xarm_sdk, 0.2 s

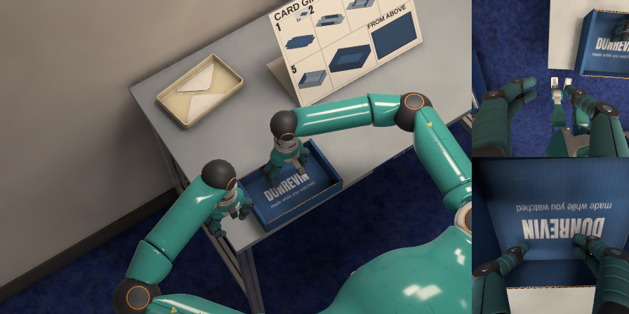R 547 -40 19, 0 1 -100, -1 100 1, 70, tips 0 -43 145, 12 43 146, -12 45 146. L 444 182 162, 0 0 -100, 0 -100 0, 43, tips 0 30 145, 12 -30 147, -12 -30 147. Base. Camera -219 395 1676, 46 -18 -87, -52 -85 -10
right.set_servo_cartesian([547.0, -40.0, 19.0, 179.6, -0.1, -179.6])
right.set_gripper_position(469)
right.move_thumb(0.0, -42.6, 145.4)
right.move_index(11.5, 42.9, 146.4)
right.move_middle(-11.5, 45.1, 146.4)
left.set_servo_cartesian([443.8, 182.3, 162.1, 179.8, 0.1, -0.1])
left.set_gripper_position(290)
left.move_thumb(0.0, 30.4, 145.5)
left.move_index(11.5, -29.8, 146.9)
left.move_middle(-11.5, -29.5, 146.6)
base.move(0.0, 0.0, 0.0)

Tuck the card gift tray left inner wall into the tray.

right.set_servo_cartesian([548.6, -42.4, 10.8, 180.1, -0.1, -179.9])
right.set_gripper_position(536)
right.move_thumb(0.0, -48.6, 145.4)
right.move_index(11.5, 48.2, 147.1)
right.move_middle(-11.5, 47.6, 147.2)
left.set_servo_cartesian([444.9, 182.1, 161.5, 179.9, 0.2, 0.0])
left.move_thumb(0.0, 30.4, 146.2)
left.move_index(11.5, -30.5, 146.5)
left.move_middle(-11.5, -29.7, 146.5)
base.move(-0.1, 0.1, 0.0)
